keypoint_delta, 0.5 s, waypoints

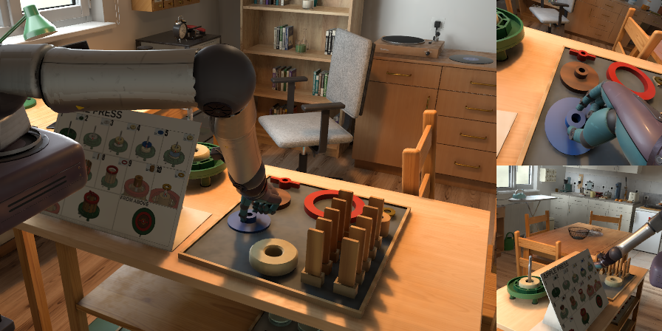R 10 619 1072, -26 93 25, 64 -2 77, 16, tips 15 25 124, 16 69 125, 6 43 72, -10 40 64, -21 39 58. Base. Camera 651, 0 41 91, 100 -1 0

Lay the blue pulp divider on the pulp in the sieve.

R500459500510501512491501489t501519495i502481495m500500494r500500495l500500497 B500500500
